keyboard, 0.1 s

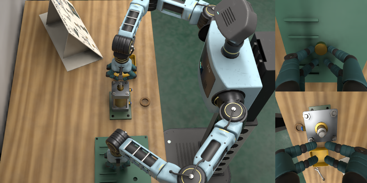R -9 1283 891, -1 100 0, -100 -1 3, 14, tips 19 -16 109, 19 15 109, -19 15 109, -19 -14 109. L -14 1413 550, 0 100 1, 100 0 6, 28, tips 19 22 131, 19 -22 132, -19 -13 131, -19 14 131. Base. Camera 1447, 4 84 54, 100 -5 0

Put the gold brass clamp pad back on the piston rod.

R> d4 f6 w1 e1 x1 L> x3 middle 0 1 0 ring 0 -1 0
